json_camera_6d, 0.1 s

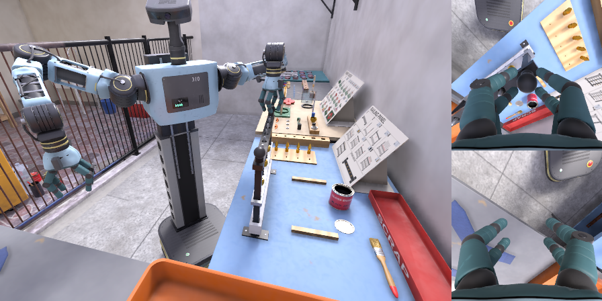R -457 111 662, 3 88 47, 93 -20 31, 59, tips 19 -38 131, 19 37 131, -19 37 131, -19 -37 131. L 196 -183 941, 3 89 46, 78 -31 54, 28, tips 19 22 131, 19 -22 131, -19 -22 131, -19 23 132. Base. Camera 618, -3 -88 -47
{"right": {"position": [-0.457, 0.111, 0.662], "rotation": [-0.365, -0.431, 0.825, 0.930, -0.201, 0.307], "gripper": 0.059, "thumb": [0.019, -0.038, 0.131], "index": [0.019, 0.037, 0.131], "middle": [-0.019, 0.037, 0.131], "ring": [-0.019, -0.037, 0.131]}, "left": {"position": [0.196, -0.183, 0.941], "rotation": [-0.624, -0.344, 0.702, 0.781, -0.313, 0.540], "gripper": 0.028, "thumb": [0.019, 0.022, 0.131], "index": [0.019, -0.022, 0.131], "middle": [-0.019, -0.022, 0.131], "ring": [-0.019, 0.023, 0.132]}, "base": [0.000, 0.000, 0.000]}

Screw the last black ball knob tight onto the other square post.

{"right": {"position": [-0.457, 0.111, 0.662], "rotation": [-0.365, -0.431, 0.825, 0.930, -0.200, 0.307], "gripper": 0.059, "thumb": [0.019, -0.038, 0.131], "index": [0.019, 0.038, 0.131], "middle": [-0.019, 0.038, 0.131], "ring": [-0.019, -0.038, 0.131]}, "left": {"position": [0.196, -0.183, 0.941], "rotation": [-0.622, -0.345, 0.702, 0.782, -0.312, 0.539], "gripper": 0.017, "thumb": [0.019, 0.016, 0.131], "index": [0.019, -0.017, 0.131], "middle": [-0.019, -0.016, 0.131], "ring": [-0.019, 0.017, 0.132]}, "base": [0.000, 0.000, 0.000]}
